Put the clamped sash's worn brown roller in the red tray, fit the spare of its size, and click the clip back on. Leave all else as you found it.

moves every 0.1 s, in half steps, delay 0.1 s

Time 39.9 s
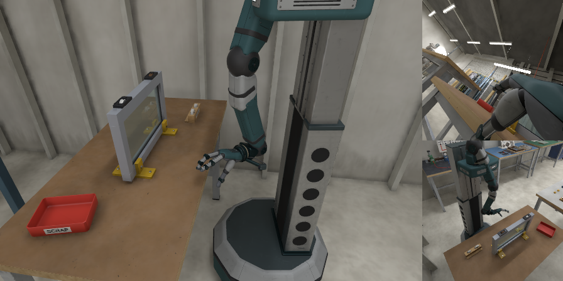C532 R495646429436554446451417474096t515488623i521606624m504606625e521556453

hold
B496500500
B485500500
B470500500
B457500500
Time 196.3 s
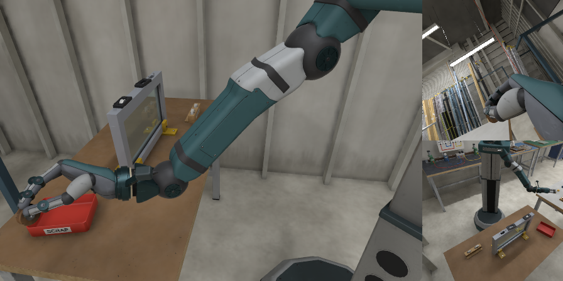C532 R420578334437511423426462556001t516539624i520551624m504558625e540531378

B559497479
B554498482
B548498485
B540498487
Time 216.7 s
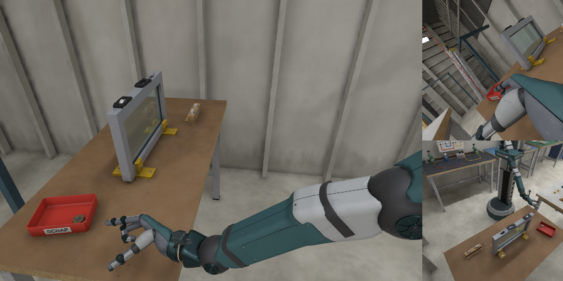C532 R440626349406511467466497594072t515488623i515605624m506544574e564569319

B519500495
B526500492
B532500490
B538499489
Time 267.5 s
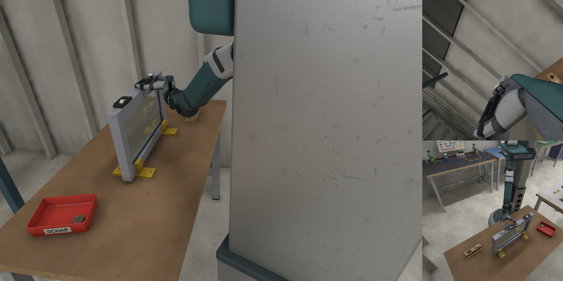C532 R435585493403493525525500597055t515499625i515594626m506544574e520536399

hold
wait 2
R500502500e500502500
R500506500e500506500
Rt499500499e500504500
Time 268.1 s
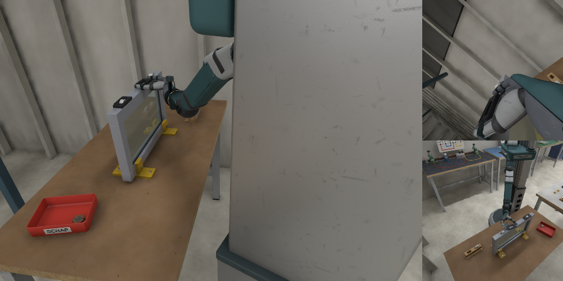C532 R435585493403493525525500597055t516499625i515594626m506544574e520536399

Rt498501499
Rt498502500i500498500
Rt498506501i500493501m500500498
Rt498504501i500495501m500500497
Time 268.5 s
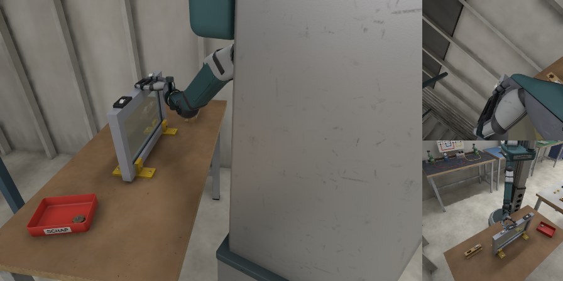C532 R435586493403493525525500597053t517501624i515594626m506544574e520537399

Rt498505500i500495500m500500497
Rt498514500i500487500m500500497
Rt499525498i502476498m500500497
Rt499529497i502472497m500500497
Rt499530497i502471497m500500497
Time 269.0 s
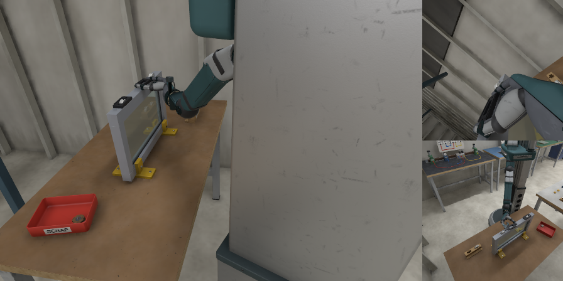C532 R435586493403493525525500597047t518504625i515588626m506544570e520537399

Ri502471496m500500497
Rm500500497
Rm500500497
hold
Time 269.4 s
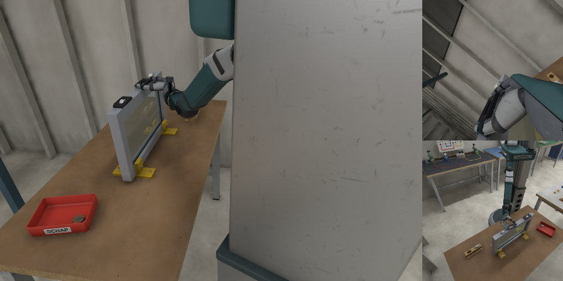C532 R435586493403493525525500597046t518505625i516587626m506544566e520537399

Rm500501498
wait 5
R502498499
R502492499e500490500
R502488499e498484501
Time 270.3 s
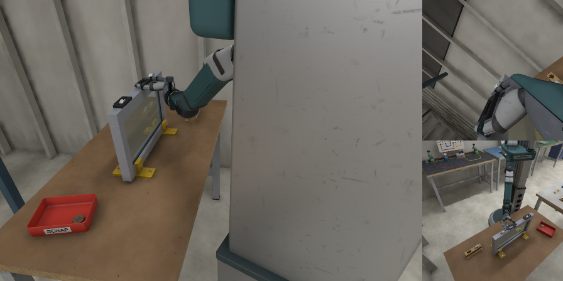C532 R435586493403493525525500597046t518505625i516587626m506545563e520537399

hold
Rt499529494i502471494m500500499
Rt496485501i498517502m500499508
R500500500t495471502i497531503
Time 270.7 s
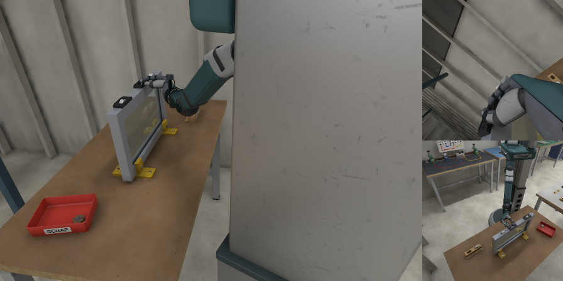C532 R435584493403493525525500597005t519532622i518559622m506545563e520535399

Rt494466501i497535501
Rt494476498i499514499m500500505
Rt494486498i500499500
Rt496492499i501493501
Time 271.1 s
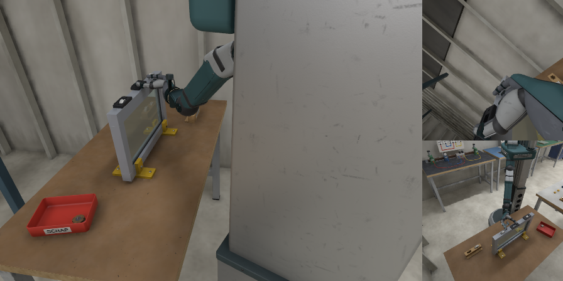C532 R435583493403493525525500597053t517500624i515592625m507544573e521535399

Rt496497499
Rt496500499i500497500
Rt495503500
Rt494504500
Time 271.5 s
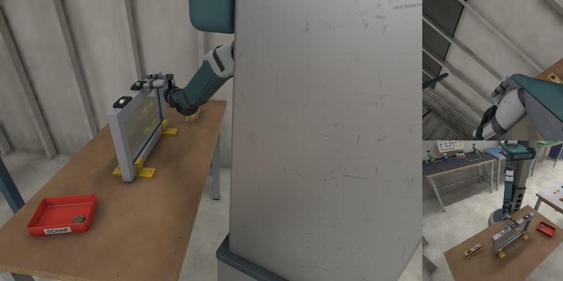C532 R435583494403493525525500597051t517498623i515586625m507544574e521535399

Rt494505500
R502504499t493506499
Rt493506499
Rt493507499
Rt493506500
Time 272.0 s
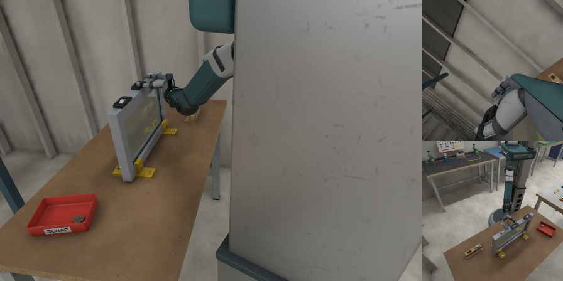C532 R435583493403493525525500597045t516504623i515585625m507544574e521535399

Rt494506500
hold
Rt494505500
Rt493505500
R502502499
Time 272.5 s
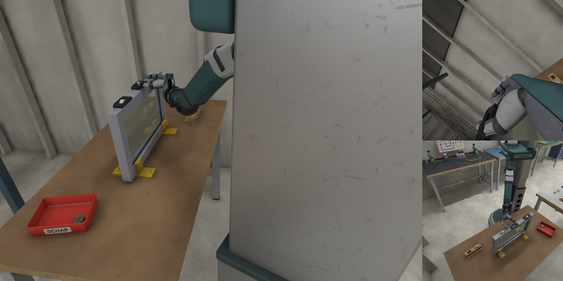C532 R435583493403493525525501597041t516508624i515585625m507544574e521535399

R502492499e497486502
R502484499t493504499e497474502
R502480499e497474502
Rt500501500e498486501
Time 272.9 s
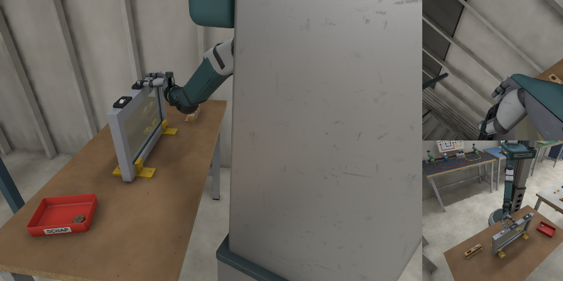C532 R435582494403493525525501597038t511512624i515585625m507544574e521533399

Rt504496501
Rt505495501
hold
Rt502498500
